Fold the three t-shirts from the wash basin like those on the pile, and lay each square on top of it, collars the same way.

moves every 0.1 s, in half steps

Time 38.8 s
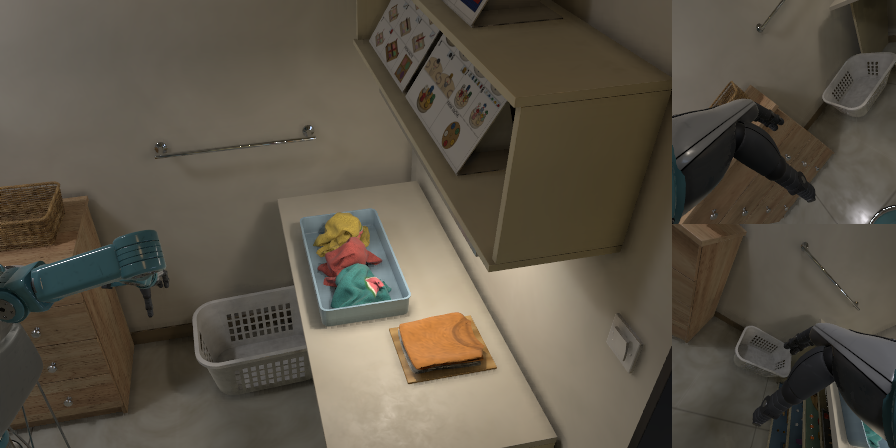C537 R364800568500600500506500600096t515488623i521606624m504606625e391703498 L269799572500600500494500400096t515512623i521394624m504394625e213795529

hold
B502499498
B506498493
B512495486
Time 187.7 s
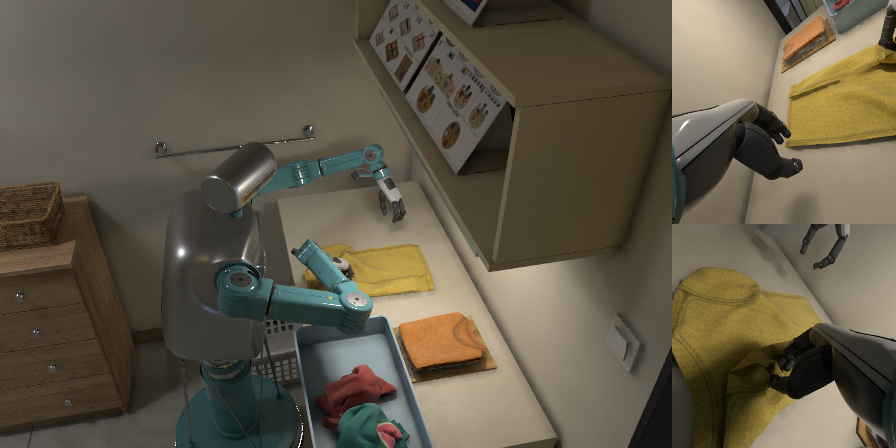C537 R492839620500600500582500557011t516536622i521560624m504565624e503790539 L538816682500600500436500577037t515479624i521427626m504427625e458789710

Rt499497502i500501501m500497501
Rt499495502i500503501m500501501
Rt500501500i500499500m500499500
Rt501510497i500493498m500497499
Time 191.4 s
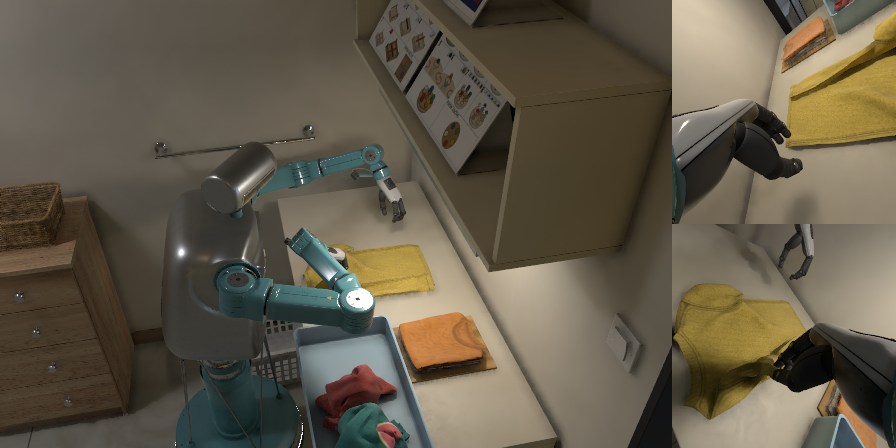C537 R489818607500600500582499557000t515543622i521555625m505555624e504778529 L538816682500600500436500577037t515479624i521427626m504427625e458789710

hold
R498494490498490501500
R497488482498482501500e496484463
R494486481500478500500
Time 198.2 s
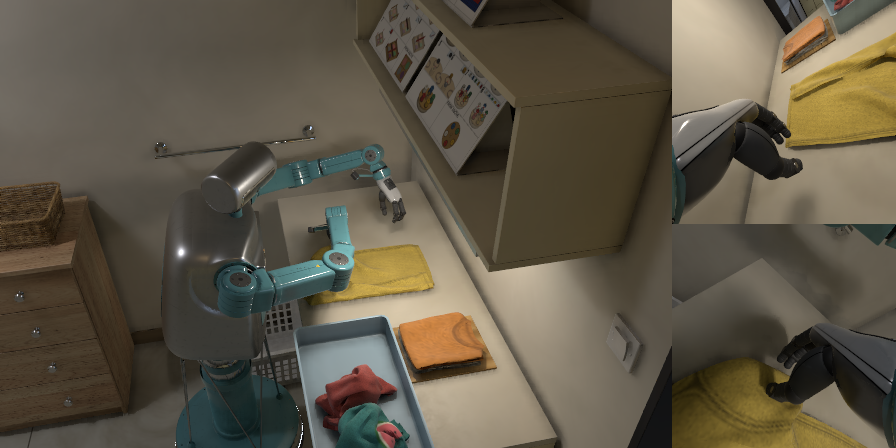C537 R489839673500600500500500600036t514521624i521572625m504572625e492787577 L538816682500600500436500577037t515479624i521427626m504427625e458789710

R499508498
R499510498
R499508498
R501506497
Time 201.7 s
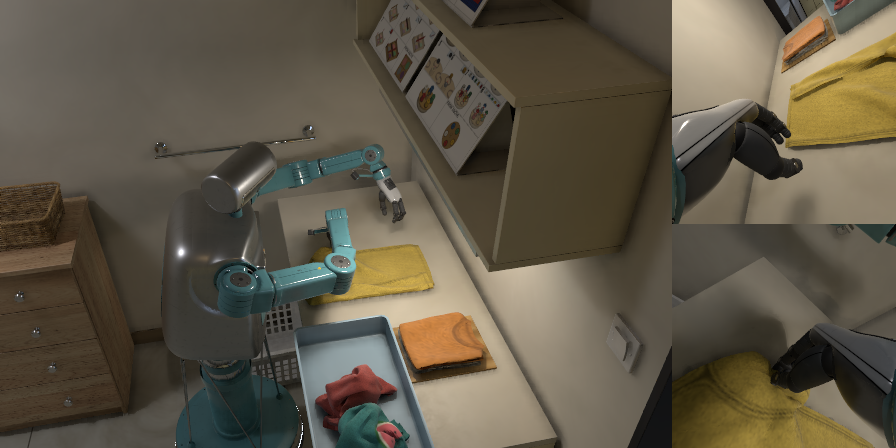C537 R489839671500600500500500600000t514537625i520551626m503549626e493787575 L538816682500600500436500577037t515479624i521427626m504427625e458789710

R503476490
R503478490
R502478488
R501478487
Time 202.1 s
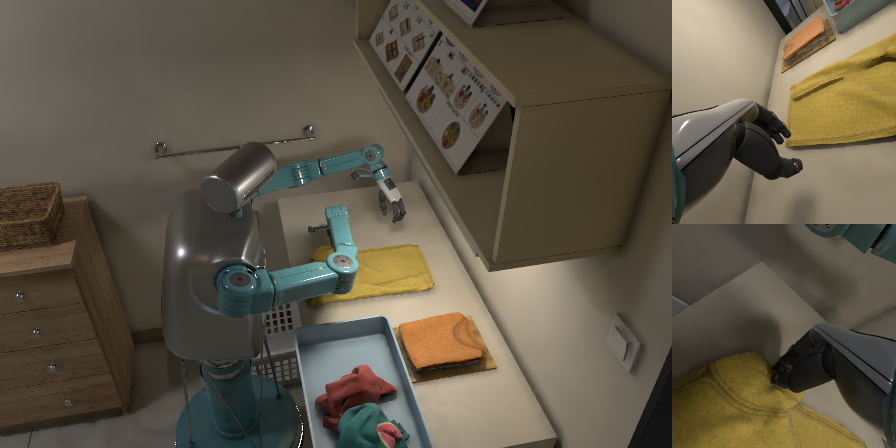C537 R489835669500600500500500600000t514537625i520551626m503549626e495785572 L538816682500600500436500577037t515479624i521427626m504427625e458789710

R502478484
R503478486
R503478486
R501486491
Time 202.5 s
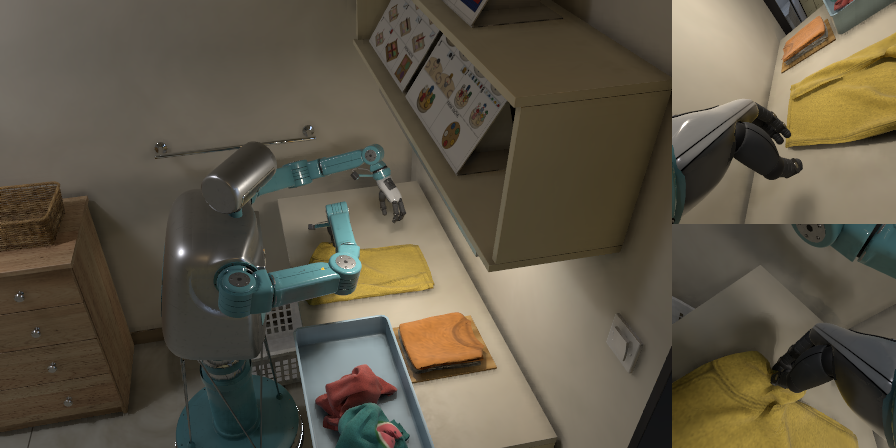C537 R490830665500600500500500600000t514537625i520551626m503549626e497783569 L538816682500600500436500577037t515479624i521427626m504427625e458789710

hold
R500500500
hold
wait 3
R503494486 L504506499
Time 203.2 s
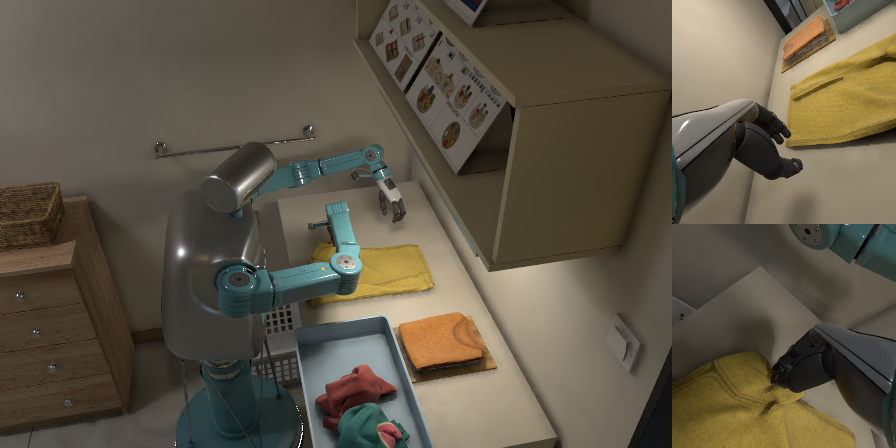C537 R490829665500600500500500600000t514537625i520551626m503549626e497783569 L538816682500600500436500577037t515479624i521427626m504427625e458789710

R506488472e515488472 L507510495
R508484467 L510512494
R506484467 L509512494
R504484468 L509512494
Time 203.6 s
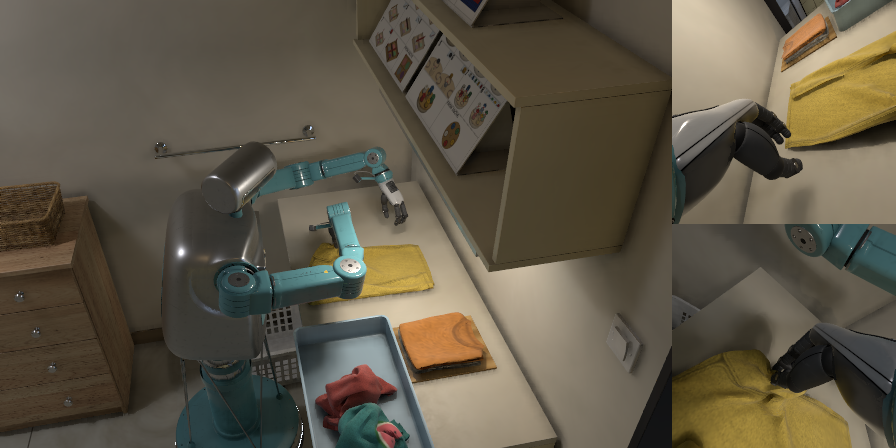C537 R491826658500600500500500600000t514537625i520551626m503549626e500781563 L540819681500600500436500577037t515479624i521427626m504427625e459790709

R506486467 L509512494
R506492467 L510512494
R505498465 L509510494
R504502466 L508512493
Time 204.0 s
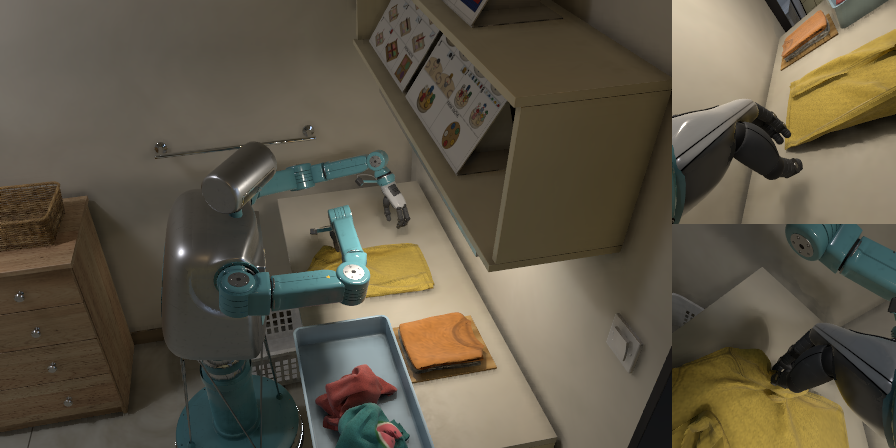C537 R492825651500600500500500600000t514537625i520551626m503549626e502780556 L542821680500600500436500577037t515479624i521427626m504427625e461790707

R505502465 L508512493
R505504465 L508514493
R505506465 L507512495
R504512468 L506512493500502500500
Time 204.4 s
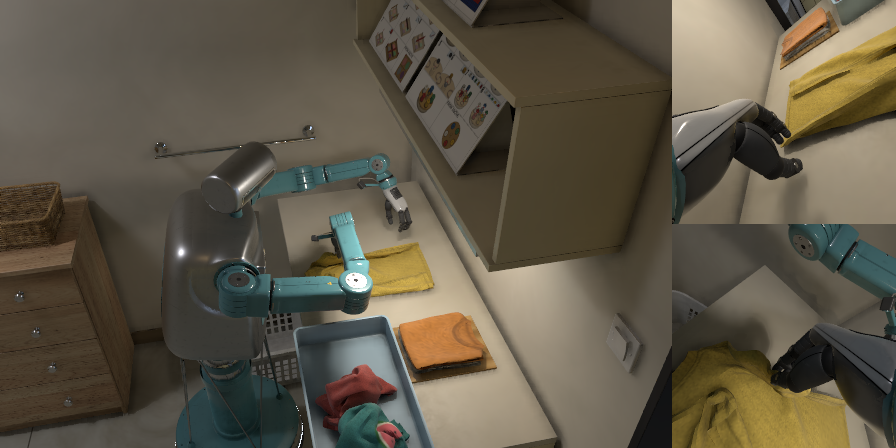C537 R493826644500600500500500600000t514537625i520551626m503549626e504781549 L544824678500600500436500577037t515479624i521427626m504427625e462791706

R504514473 L505510491
R505516474 L505510491502504499500
R505516474e502502473 L505510491502504499500
R505518474 L505508491500504500500
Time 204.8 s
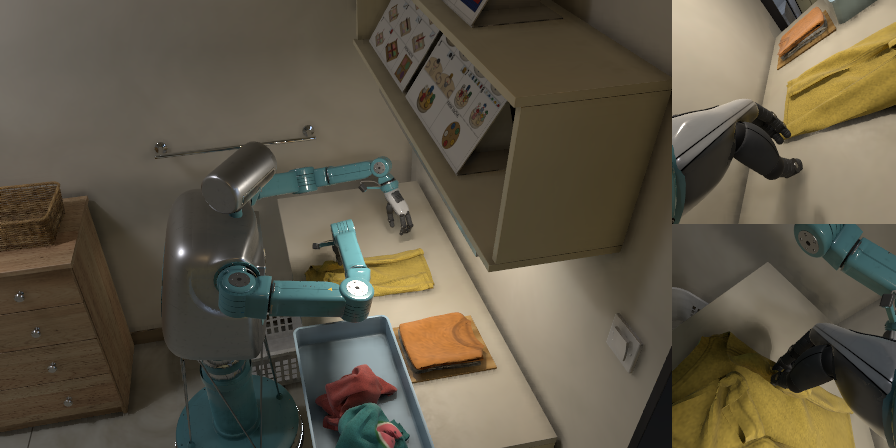C537 R494829638500600500500500600000t514537625i520551626m503549626e504783543 L545826676500600501438500578037t515479624i521427626m504427625e463792704

R506516476 L503508492
R501510487 L502506495500502500500
R500504496
hold
hold
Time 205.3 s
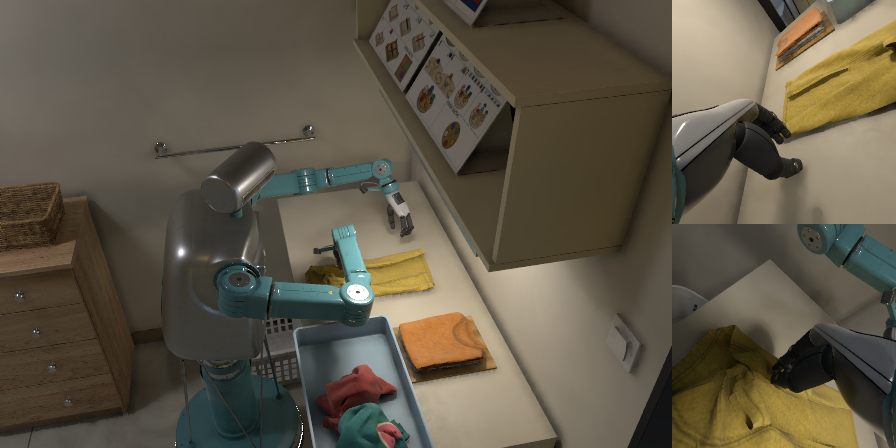C537 R495831636500600500500500600000t514537625i520551626m503549626e504784540 L545827676500600500439500579037t515479624i521427626m504427625e464792703

hold
R497494503 L504502488i500501500m500501500
R497488508 L507506475500502500500t500499500i500502500
R496484510 L509508468500504500500
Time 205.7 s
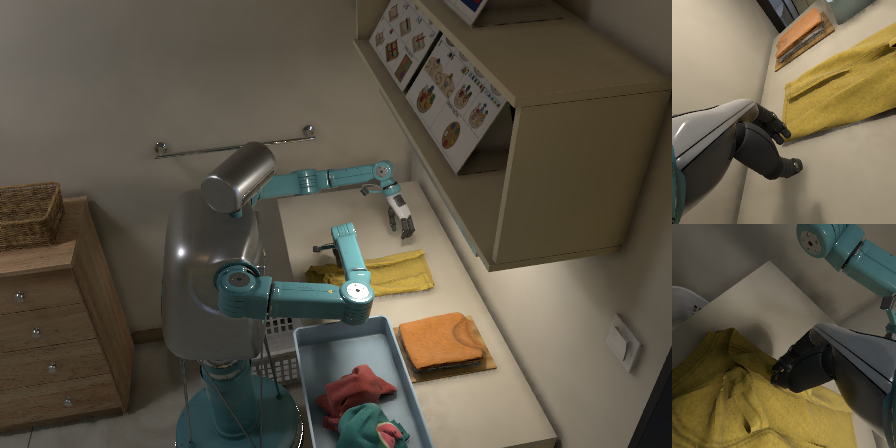C537 R494829637500600500500500600000t514537625i520551626m503549626e504783541 L546828672500600500440500580036t515479624i521428626m504428625e465793702

R496482510 L509508468500504500500e512498487
R496482510 L509508468500504500500t500499500m500501500
R496482510 L511508470500504500500t500498500i500501500m500502500
R496484510 L511508468t500496499i500504499
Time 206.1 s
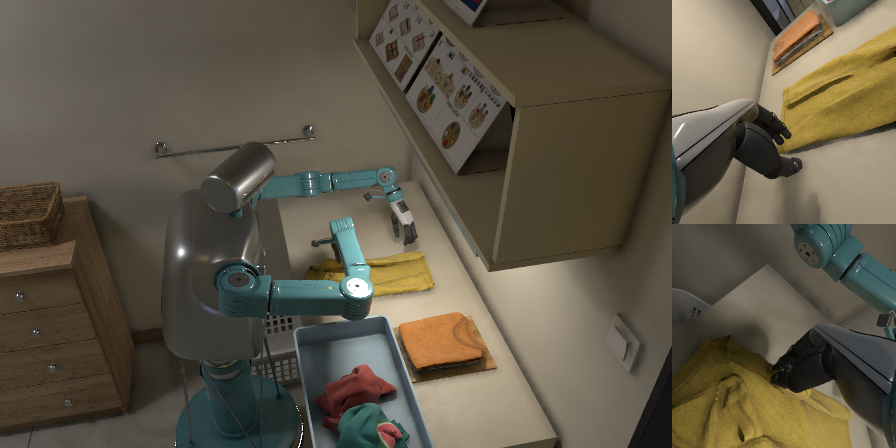C537 R493826639500600500500500600000t514537625i520551626m503549626e504781543 L548830666500600500442500581033t515477624i521429626m504429625e467793699

R494484511 L511508468499504498500t500498500i500502500m500502500
R494484511 L509508468t500497499i500504499
R494484511 L510508470500504500500t500500501i500499500
R496490506 L505504481i500499500
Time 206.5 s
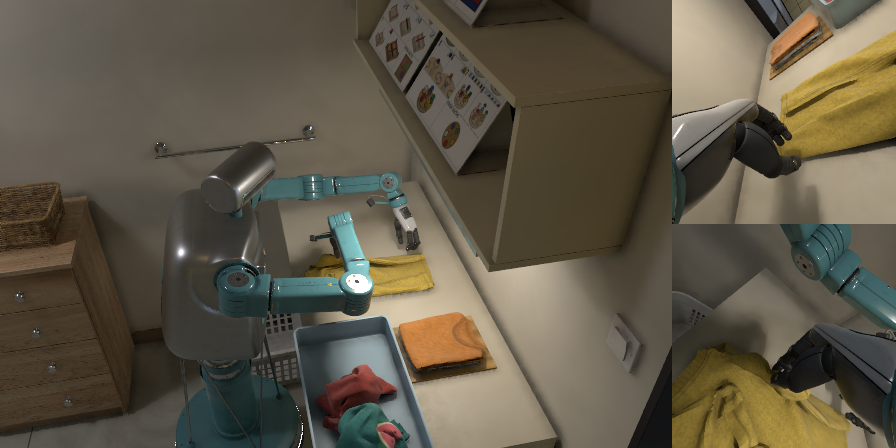C537 R492823641500600500500500600000t514537625i520551626m503549626e504779546 L550831660500600500444500583028t515475624i521432625m504430625e470793695

hold
L500500500
hold
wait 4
L498498501500498500500i500501500
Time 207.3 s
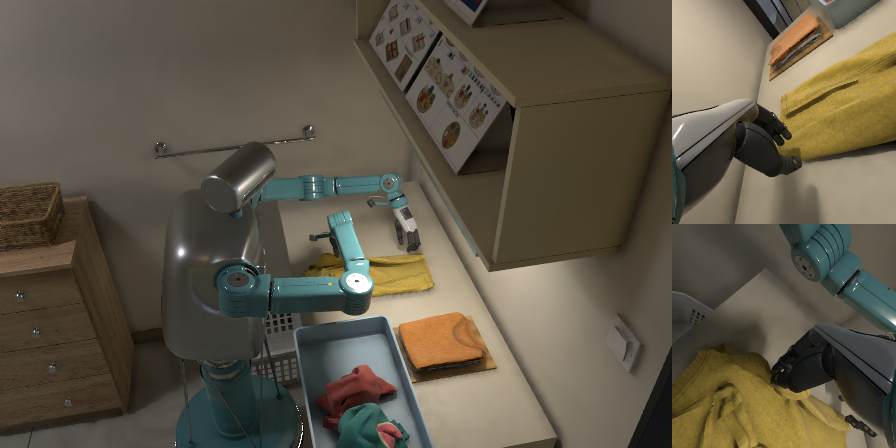C537 R492822641500600500500500600000t514537625i520551626m503549626e504779546 L550831659500600500444500583030t515475625i521431625m504431625e470793694

R504504499 L489492509500494500500i499500500
R505510496 L480484519500490500500t500501499
R504516494 L476480525500488500500i500499500
R504516494 L475480523500486500500m500499500
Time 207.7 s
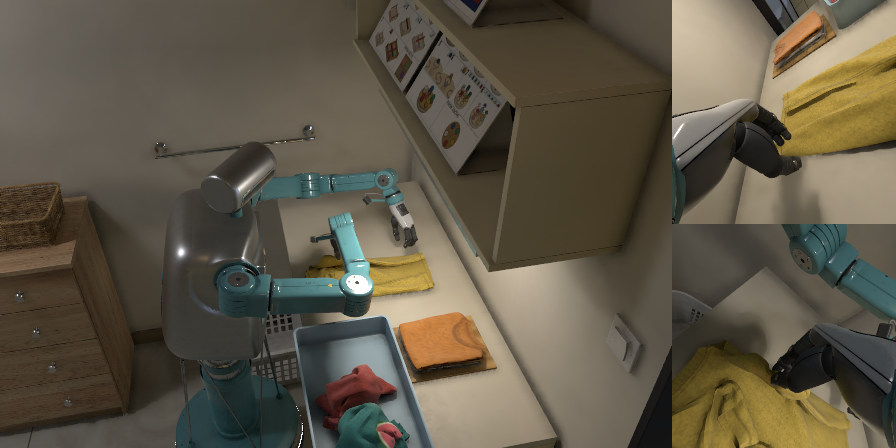C537 R493824640500600500500500600000t514537625i520551626m503549626e504780545 L547828662501600500439500579030t515476624i521431625m504431625e467794699

R504516494 L477482522498486501500
R506516493 L477482524498488501500
R506516493 L476480525500488500500
R504514494 L474482526500488500500t500501500i500499500
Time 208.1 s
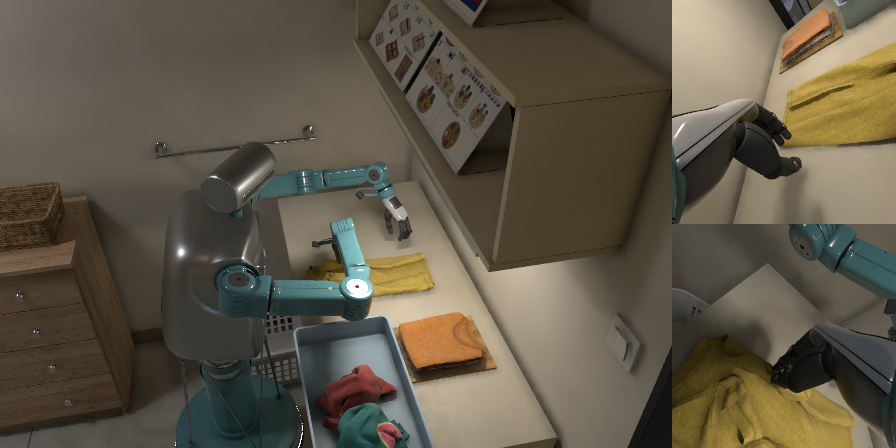C537 R494827639500600500500500600000t514537625i520551626m503549626e504782543 L542824667501600500432500573031t515476624i521430625m504430625e461794706

R503514497 L471482525500488500500
R503514497 L468484523499490503500m500499500
R503512497 L466486522499492503500
R502512495 L464490523500494500500e465490531
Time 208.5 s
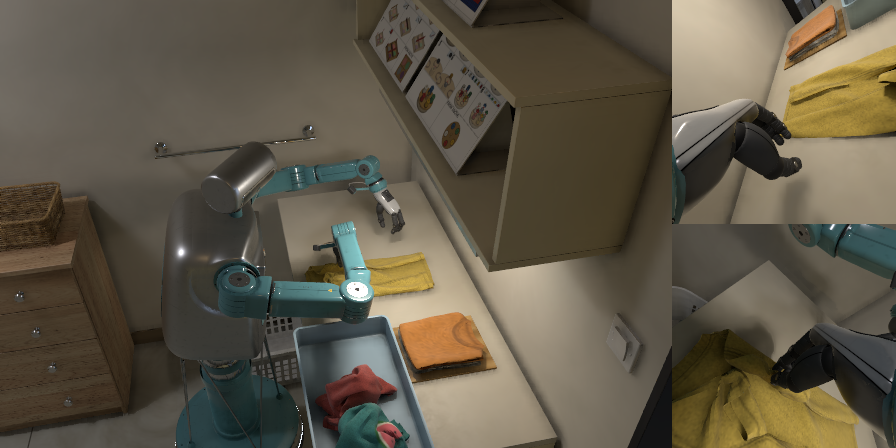C537 R494830638500600500500500600000t514537625i520551626m503549626e504784542 L536821672500600500427500568033t515477624i521429625m504429625e455793712

R503512497 L464490523500492500500
R503510497 L465490521500492500500t500501501i500499500
R503510497 L465488521500492500500
R503512497 L463488521500492500500t500501500m500499500
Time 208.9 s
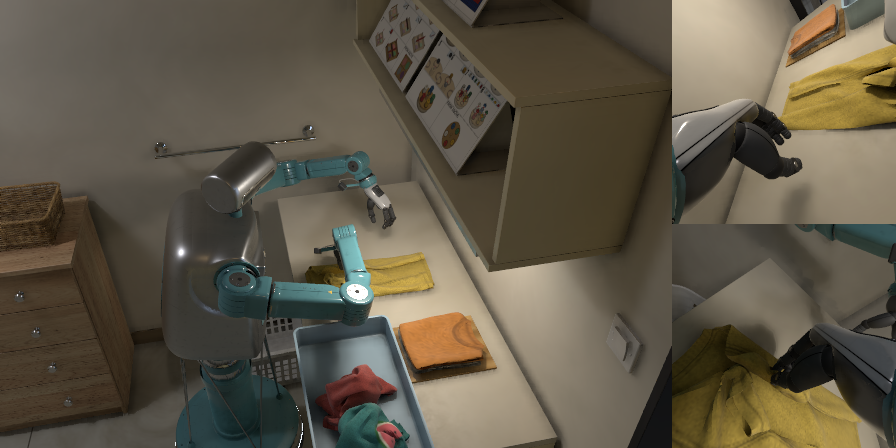C537 R495832637500600500500500600000t514537625i520551626m503549626e504785542 L528819677501600500423501564034t515478625i521429625m504429625e447792718

R503512497 L464488523498492501500
R503512497 L465490521499492503500
R503512497 L465490521501492502500
R503512497 L467488520500494500500
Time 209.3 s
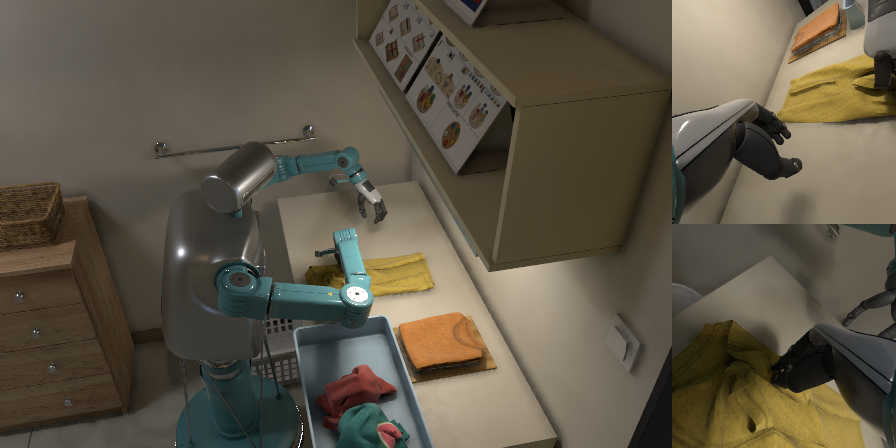C537 R495835637500600500500500600000t514537625i520551626m503549626e503787541 L521817681500600500419500559035t515478624i521428625m504428625e439790722

L479494513500496500500
L493498505
hold
hold
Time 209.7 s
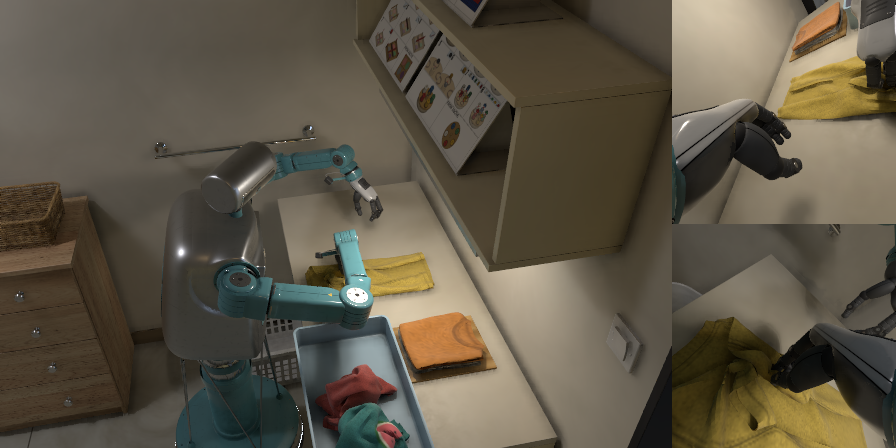C537 R496836637500600500500500600000t514537625i520551626m503549626e503787541 L518816683500600500418500557035t515478624i521428625m504428625e436789724

hold
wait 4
R499500498t502519494 L496500500
R500500494t502514496i500492497m501498498 L493500499
R501500493t501503498i501504499m501507499 L491500499
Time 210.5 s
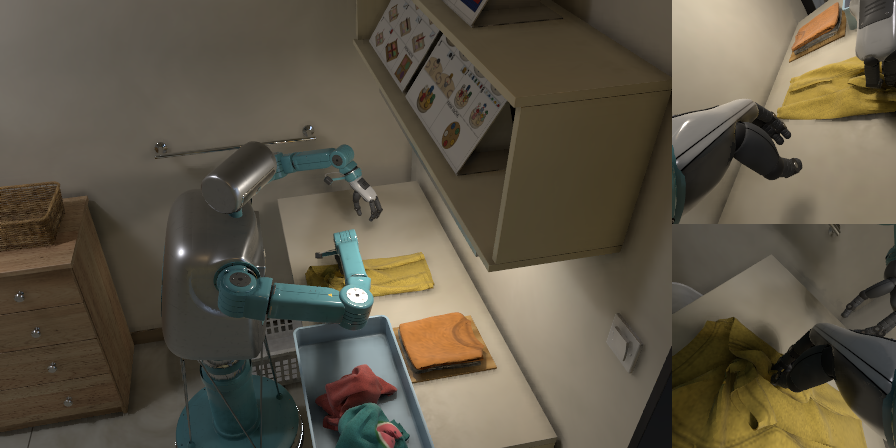C537 R496836636500600500500500600000t514537625i520551626m503549626e503787540 L517815683500600500418500557035t515478624i521428625m504428625e435789724

R501498493t501503499i501503499m501504499 L491500499
R501498493t501497499i500508499m501509499 L491500499
R503498490t500498500i500505500m500505500 L492500497
R502500488t500492500i500510500m500509500 L491500495
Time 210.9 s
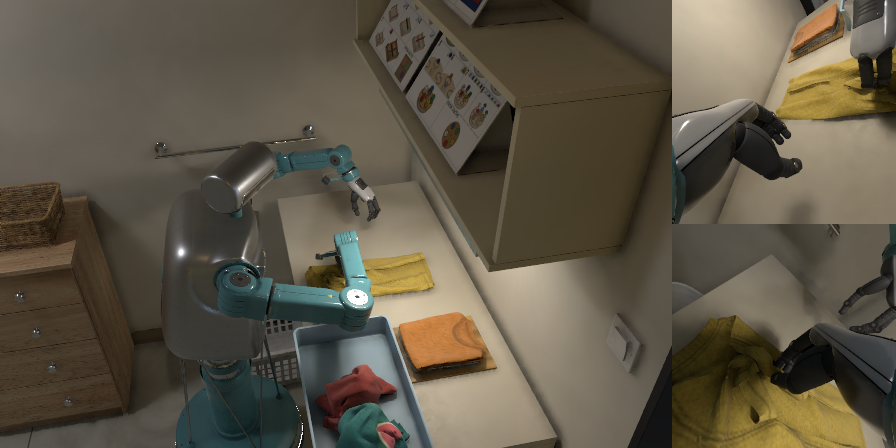C537 R496836634500600500500500600006t515536624i521558625m504558625e503787538 L515815682500600500418500557035t515478624i521428625m504428625e434788725

R502500488t500496500i500503500m500503500e502492488 L491502495
R502498488t500492500i500507500m500507500 L490500496
R501496487t500497500i500502500m500502500 L490500496
R500494485t500494500i500505500m500506500 L487500494
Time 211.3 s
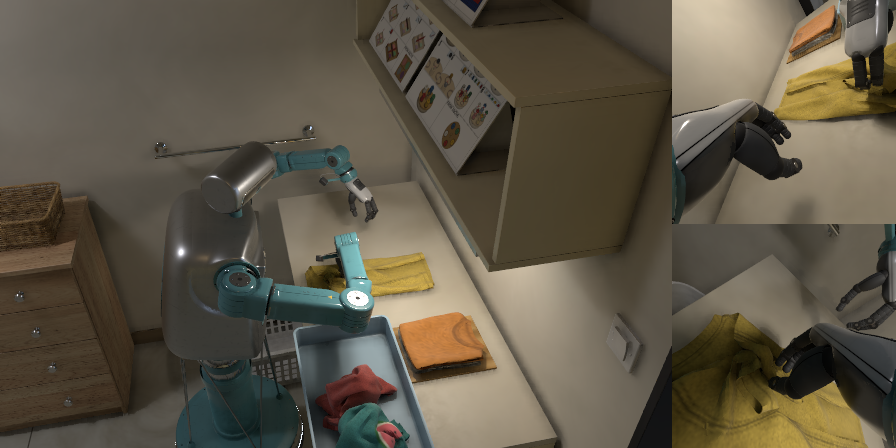C537 R496835632500600500500500600018t515530624i521564625m504564625e504786536 L513815682500600500418500557035t515478624i521428625m504428625e432788725

R502494484t500497500i500502500m500503500 L484500492
R503494481t500496500i500503500m500504500 L481500490
R504492479t500497500i500503500 L480500489
R504490477 L480500487
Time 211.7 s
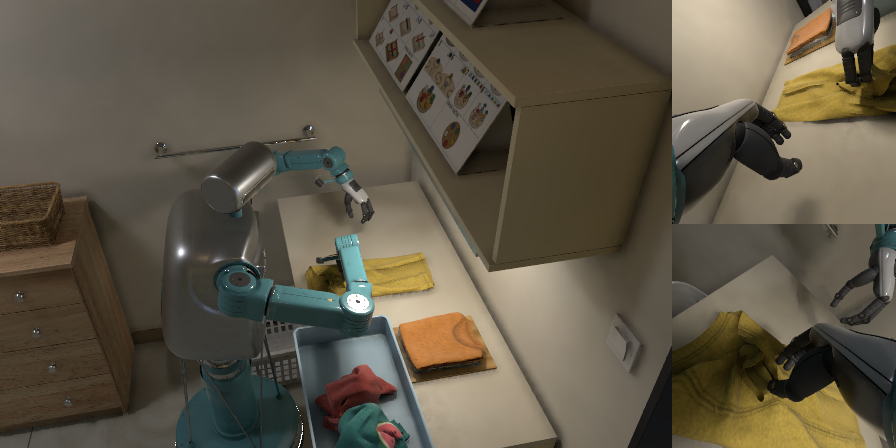C537 R497834628500600500500500600027t515526624i521568625m504568625e504785532 L509816679500600500418500557035t515478624i521428625m504428625e430787726

R502488473500502500500t500498500i500502500m500502500 L479498485t500501500i500499500
R502480467500514500500 L471500482500502500500
R503470460500528500500t500498500i500502500m500502500 L464500476m500499500
R503462454500536500500 L458502472498504501500
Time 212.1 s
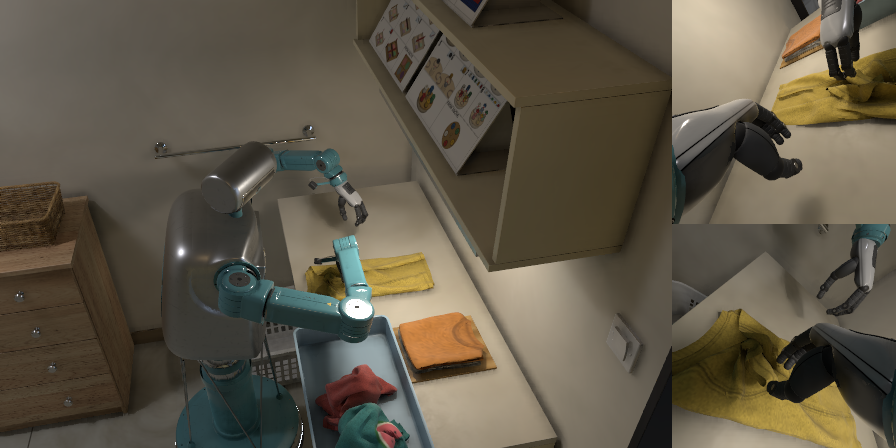C537 R497831622500600500507500600031t515524624i521570625m504570625e503783525 L505816676501600500418500558036t515479624i521427625m504428625e426786728

R501460450500536500500t500497500i500502500m500502500 L456502472
R501462448498536501500 L456502472501504502500
R501464448498536501500i500502500m500502500 L458500472501504502500
R501462450500536500500 L458500472500504500500
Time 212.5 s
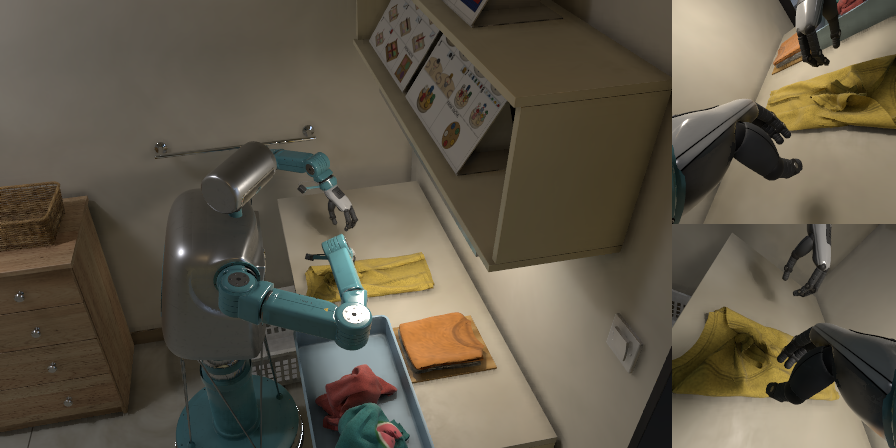C537 R498822612500600500533500595035t515522624i521572625m504572625e502779516 L496816670500600500420500560037t515479624i521427625m504427625e422784729

R501460454500534500500t501499500e494470468 L461498473500504500500
R499474470498522501500 L474498483
R500490489
hold
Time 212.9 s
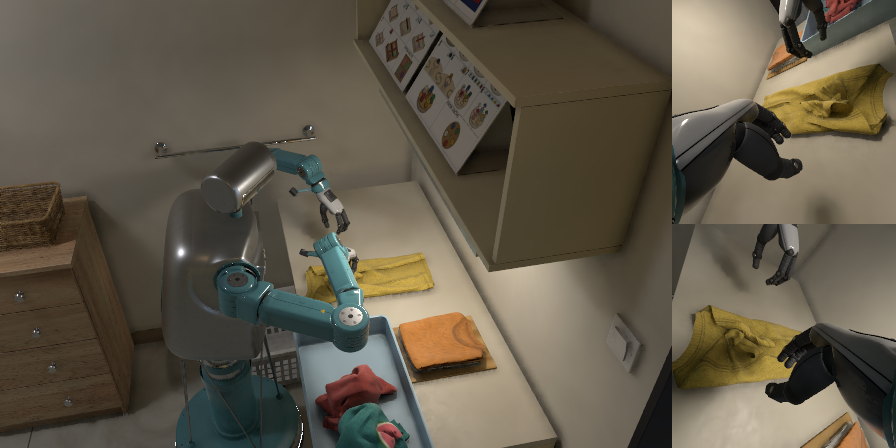C537 R498816604500600500551500586037t515521624i521573625m504573625e501775511 L489815666500600500421500561037t515479624i521427625m504427625e419783729

hold
hold
B495500500
B483500500
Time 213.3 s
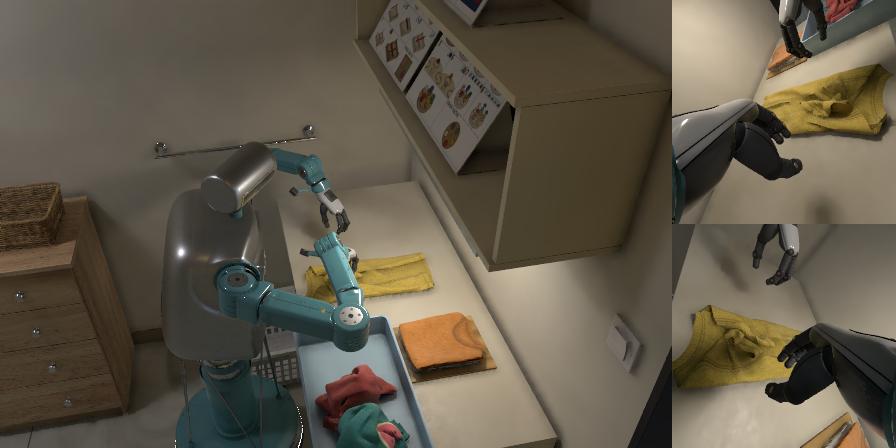C537 R498816604500600500550500586037t515521624i521573625m504573625e500775511 L489815666500600500421500561037t515479624i521427625m504427625e419783729

L497498499 B468500500
B459500500
B460500500
B472500500
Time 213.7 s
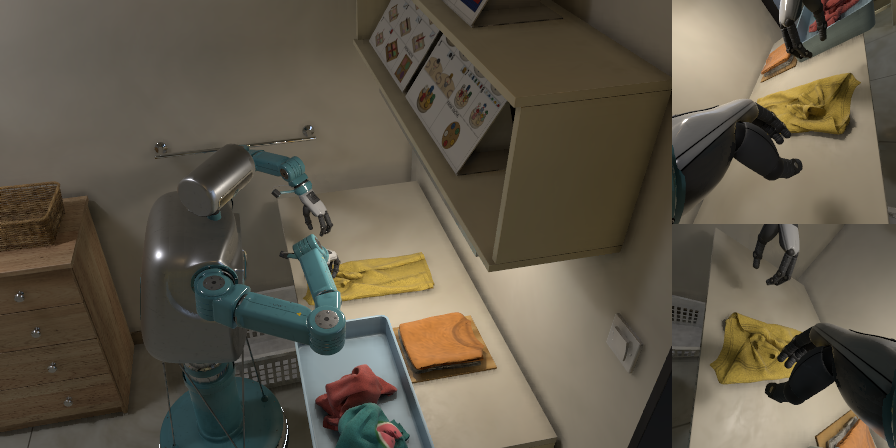C537 R481816601500600500550500586037t515521624i521573625m504573625e485775509 L473815663500600500421500561037t515479624i521427625m504427625e403783727

hold
hold
R504504500 L506504498 B500500500
R493514503500506500500 L500512483500498500500
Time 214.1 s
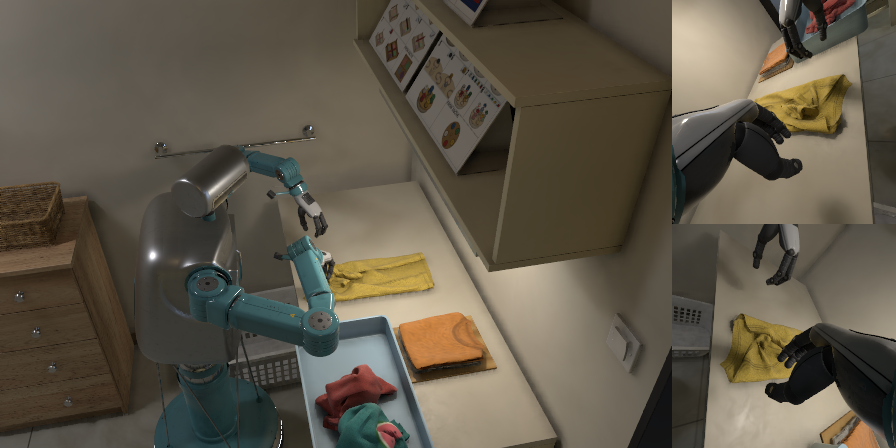C537 R479816601500600500550500586037t515521624i521573625m504573625e482775508 L471816663500600500421500561037t515479624i521427625m504427625e401783726

R481524507500514500500 L495524467500496500500
R482536509500516500500 L501536461500496500500
R484538509500516500500m500501500 L505538459500496500500
R481532507500516500500t500504500i500498500m500499500 L500534457500496500500
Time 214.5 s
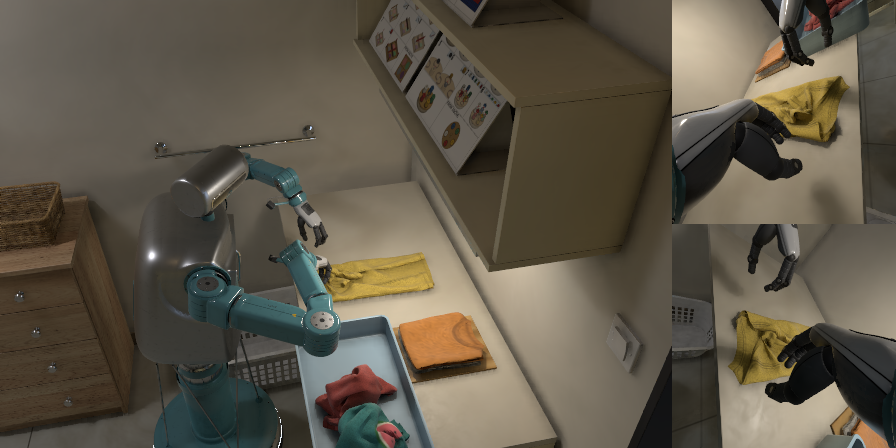C537 R475823602500600500559500581038t515521624i521573625m504573625e482780512 L470822655500600500419500559037t515479624i521427625m504427625e406789724

R482532509500518500500t500501500i500499500 L500534457500494500500i500501500m500501500
R485536510500516500500t500504500i500498500m500499500 L501536459
R484538509500514500500t500499500i500500501 L500538463498496501500
R487540505500510500500 L500540474
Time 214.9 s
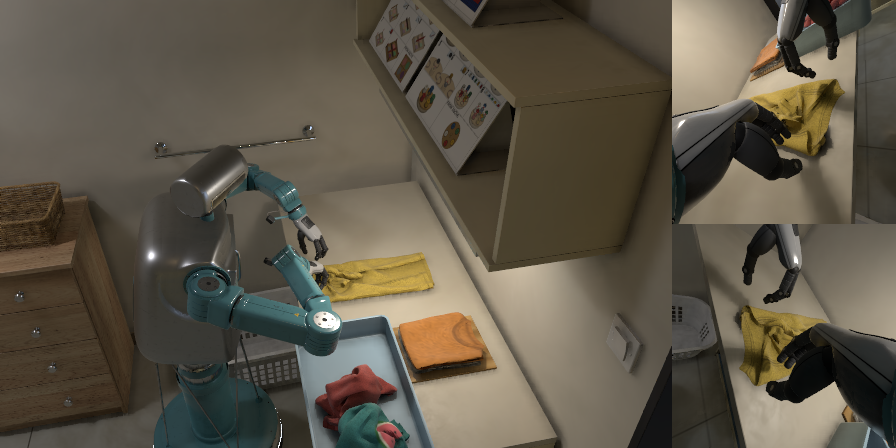C537 R472829604500600500567500574034t516523624i521572625m504572625e483786518 L470828647500600500418500557036t515479624i521428625m504428625e411797720

R493542503i500501500 L500542483
R496542501e494520500 L500542489
R497540499 L500540494
R499532498 L499532498
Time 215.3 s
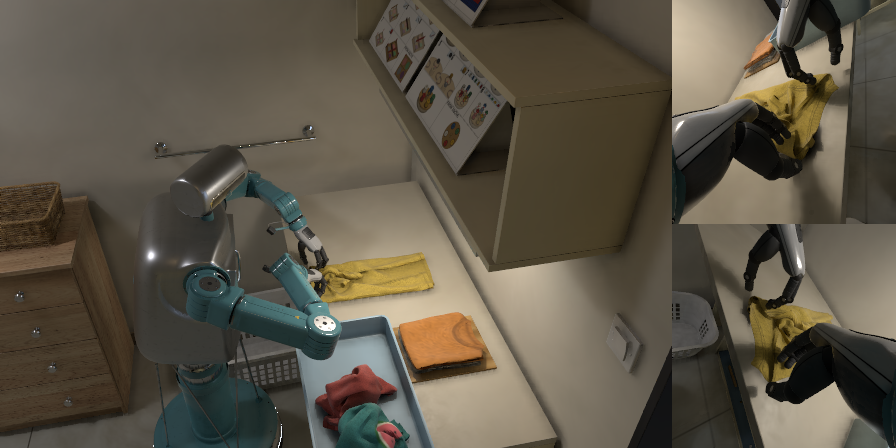C537 R470837605500600500570500572035t515522624i521572625m504572625e481791518 L470837644499600500417500556036t515479624i521428625m504428625e411802717

R500522500 L497524499
R500512500 L498512501
hold
Li500499500
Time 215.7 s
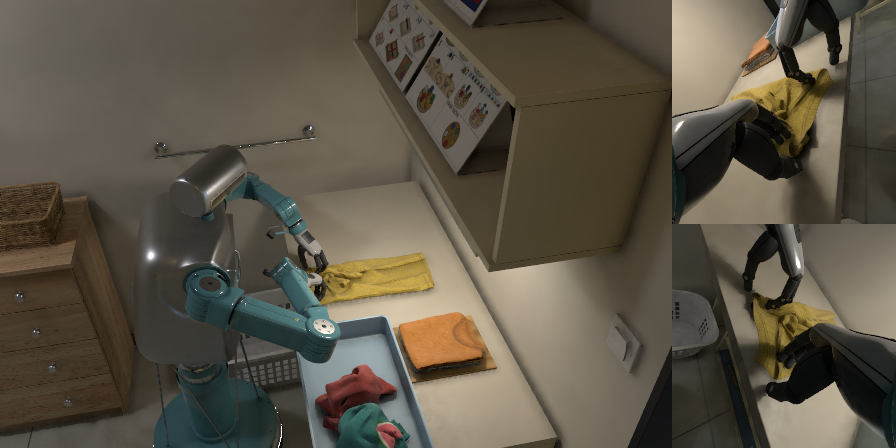C537 R470841605500600500570500572035t515522624i521572625m504572625e481793518 L470841644500600500417500556036t515479624i521428625m504428625e409803717

Rm500500501
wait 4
Ri500499500 L502502499i500501500
R500502500t500505500i500497500m500498500 L504502499t501495499i500503499m500502499
R501502502t500501500i500498500 Lt500498500i500502500m500502500
Rt500503500i500498500 Lt500498500m500501500
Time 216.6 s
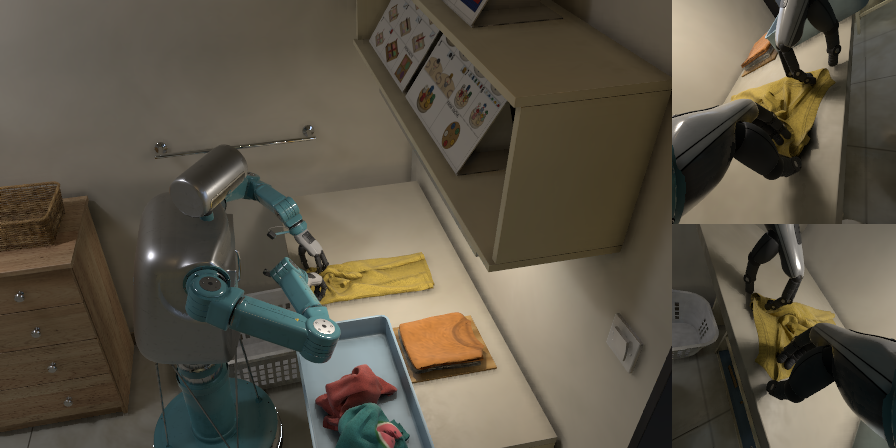C537 R471841605500600500570500572031t515524624i521570625m504570625e481793518 L470841643500600500417500556032t515477624i521429625m504429625e410803717

Rt500508498i500494499m500496499 Lt500493499i500505499m500502499
Rt500501500i500499500m500499500 Lt500501500i499500500m500500501
Rt500506499i500496499m500498499 Lt500495500i500503500m500502500
Rt500496501i500502501m500501501 Lt501491498i500506499m500504499
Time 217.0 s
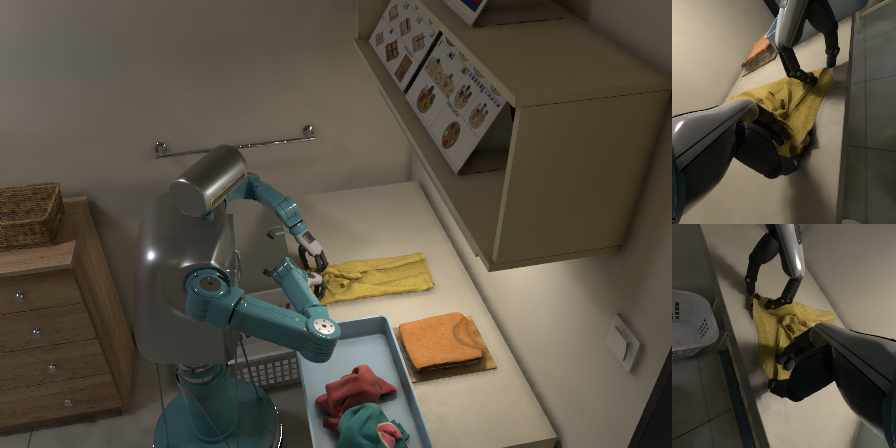C537 R471841605500600500570500572025t515528623i521568625m504568625e481793518 L470841643500600500417500556029t515475624i521431625m504430625e410803717

Rt500497501 Lt501486497i500509498m500505499
Rt500502500i500498500m500499500 L501500497t501488497i500509498m500506499
R501502502t501510498i500493498m500496499
Rt501515496i500490497m500495498 Li500504499m500504499
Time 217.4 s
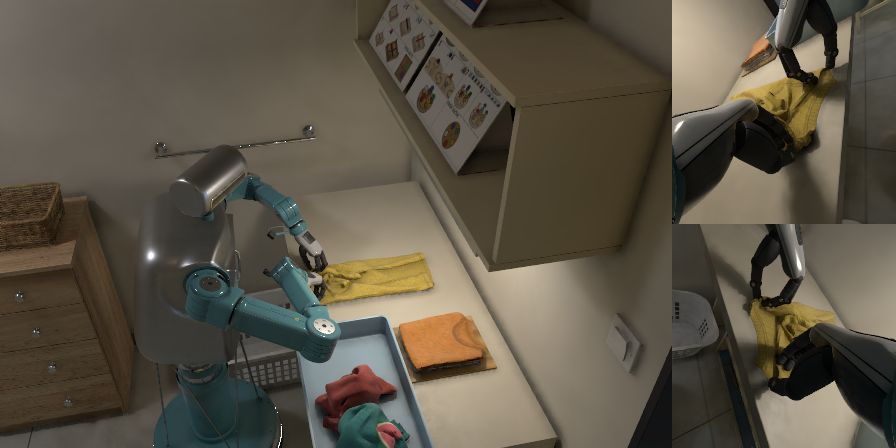C537 R471841605500600500570500572018t516532623i521564624m504566624e481793518 L470841643500600500417500556007t516461621i521441623m504437624e410804717

Rt500498500i500501500m500501500 Lt500501501i500501500m500502500
Rt499499501i500500501m500500501 Lt499503502i500499501
Rt500503500i500498500m500499501 Lt500498500i500502500m500502500
Rt501510497i500493498m500497499 L502500499t500495499i500504500m500503500
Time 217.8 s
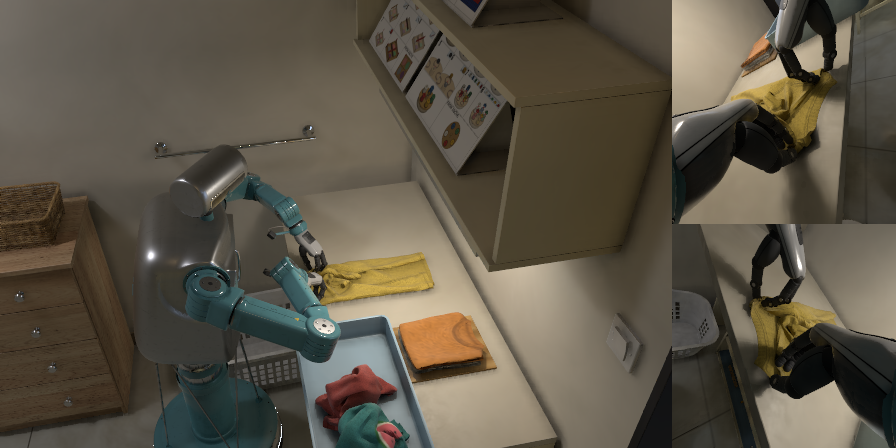C537 R471841605500600500570500572012t516536623i521561624m504565624e481793519 L470841643500600500417500556006t516462622i521442623m504439624e410804717

R503500501t501511497i500493498m500496499 Lt501492498i499506499m500504500
Rm500496499 L504500499m500504500
Lt500494498i500505498m500504499
Rt500503499i499497500m500497500
Rt500504499 Lt500496499i500504499m500502500
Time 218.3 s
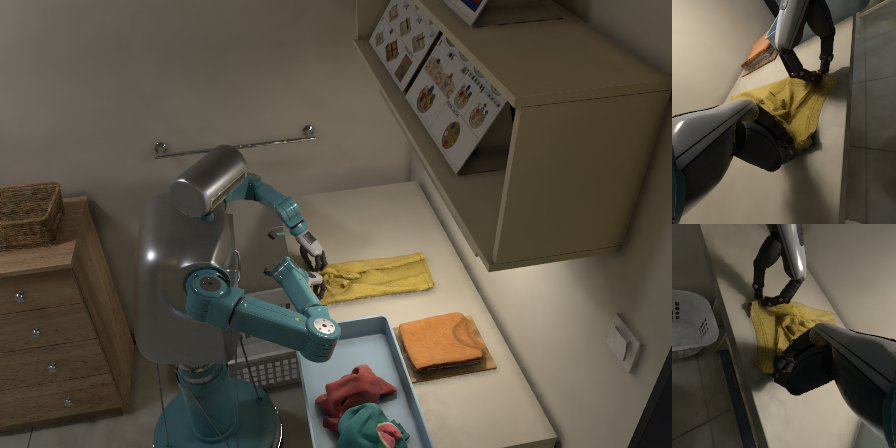C537 R471841605500600500570500572001t517542621i521557623m504561623e481793519 L471841643500600500417500556001t516459622i521444624m504442624e411804717

Ri500496499m500498500 Lt501494498i499505499m500502500
R501502502t500505499i500495499m500498500 L502502499t501493497i499506498m500503499
Rm500497500 Lt501492497i500507498
R501502502t500506498 L502500499m500503499
Rt500507498i500494498 L502500499t501491497
Rm500497499
hold
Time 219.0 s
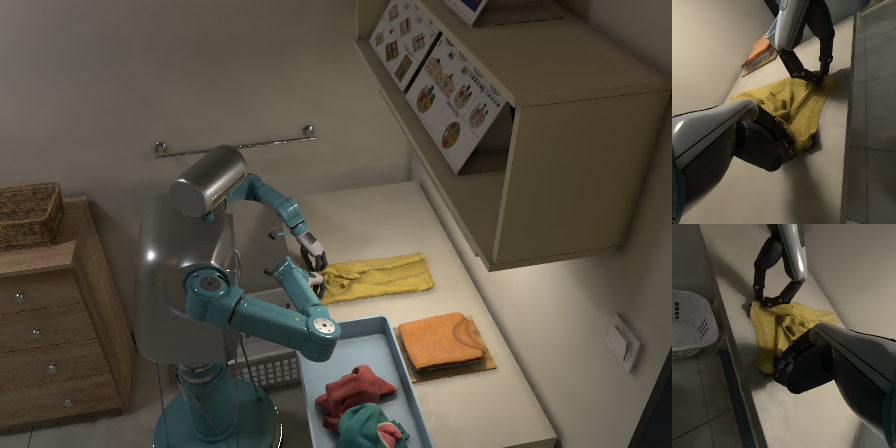C537 R471841606500600500570500572000t516543622i521556624m504558624e481793519 L471841643500600500417500556001t516460622i521445624m504444624e411804716

Rt501508497i499493498 Lm500503499
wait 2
Rm500498499
Lt501490497i499507498
hold
Li499507497
Rm501498500 Lt501489496i499508497m501504499
hold
Li500508497
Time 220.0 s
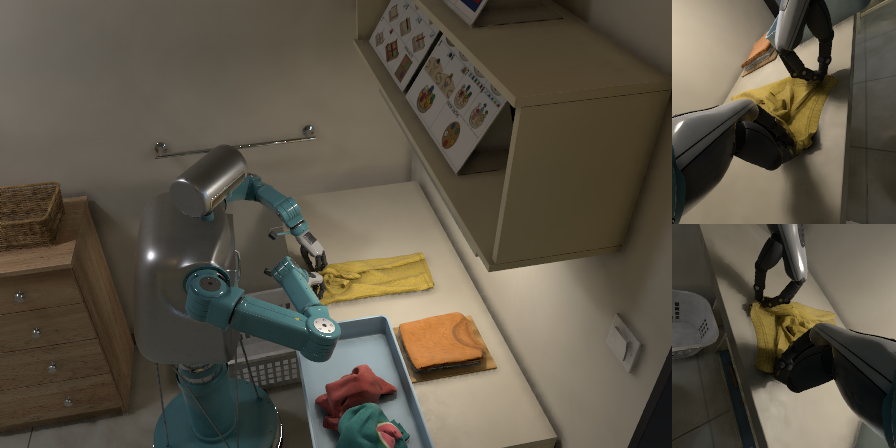C537 R471841606500600500570500572000t516546621i520553623m505556624e481793519 L471841643500600500417500556000t516460623i521444625m504445625e411804716

hold
R502496499i500495498 L500496500
R503486501 L501488502
R503478501m500497499 L501478502
R505474502t501506498 L503474501
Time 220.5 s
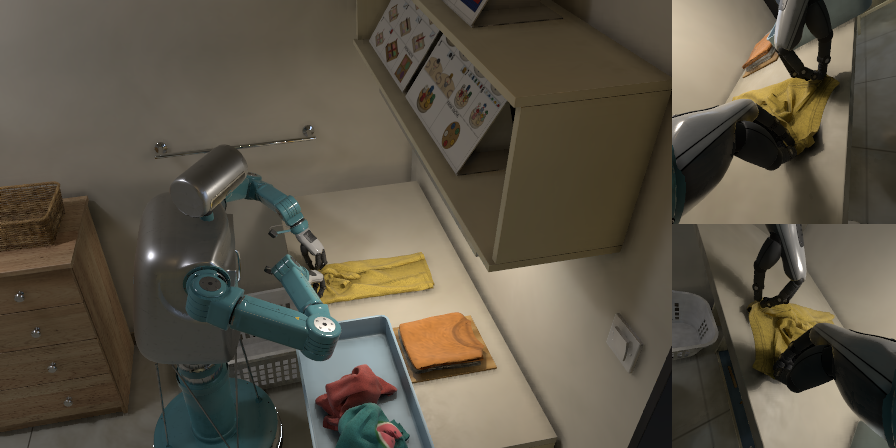C537 R471839606500600500570500572000t516546621i521552623m505556624e481791519 L471839643500600499417500556000t516460623i521445625m505445625e412803717

R507470501 L505472502
R510466503 L508468503
R512466502 L510466503
R512466504e507470501 L511464500
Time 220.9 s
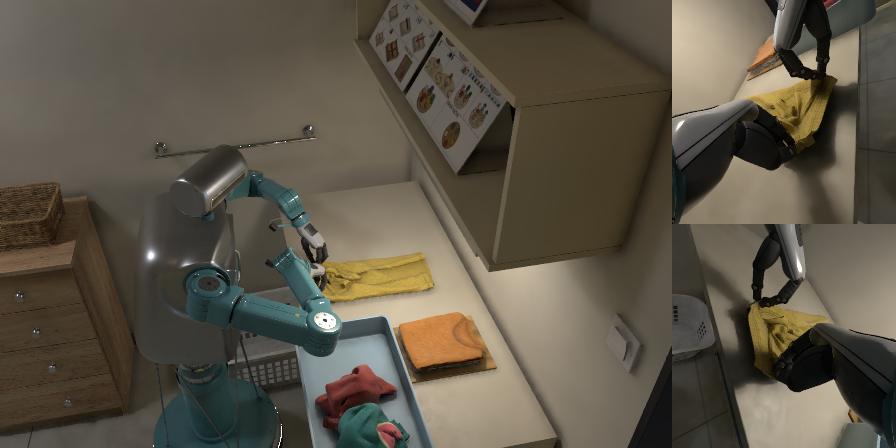C537 R473832606500600500569500572000t516546621i521552623m504556624e482788519 L473832643500600500417500556000t516460623i521445625m505445625e414801717

R510472503 L511472500
R505484502 L506486500
hold
L500500500
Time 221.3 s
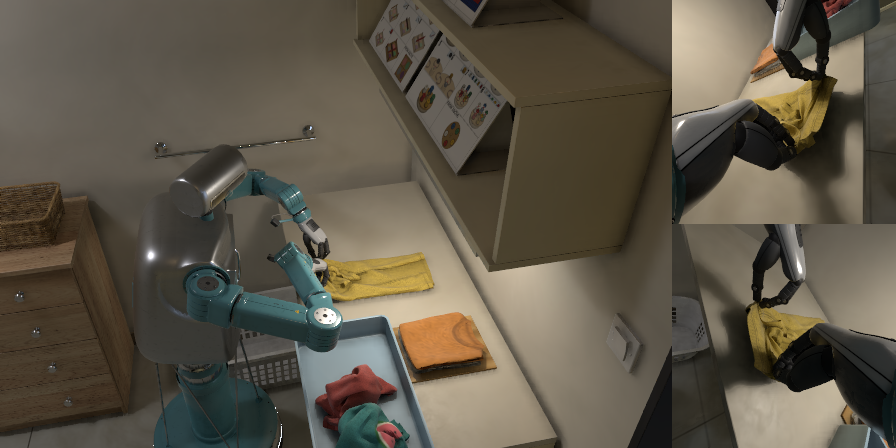C537 R475829607500600500570500572000t516546621i521552623m504556624e483784520 L474829643500600500417500556000t516460623i521445625m505445625e416800716

hold
hold
R511486500 L510484503500496500500
R524472501 L522470506502494499500
R533464502 L528462506502494499500
